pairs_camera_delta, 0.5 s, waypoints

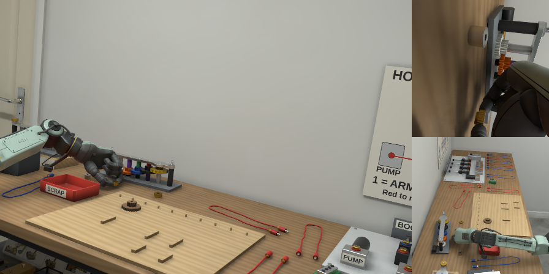R -282 150 1473, 67 69 -26, 44 -9 89, 9, tips 22 36 129, 24 74 130, 8 54 75, -14 51 67. Base. Camera 439, 12 -98 -17

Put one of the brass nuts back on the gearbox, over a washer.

position x=+0 y=+3 z=+0 rotation rx=-0.2 ry=+0.1 rz=-0.2 grip=-9 thumb thumb_x=+1 thumb_y=+6 thumb_z=-2 index index_x=+1 index_y=-6 index_z=-2 middle middle_x=+0 middle_y=-1 middle_z=+1 ring ring_x=+0 ring_y=-1 ring_z=+1 | base forward=+0 left=+0 turn_left=+0.0
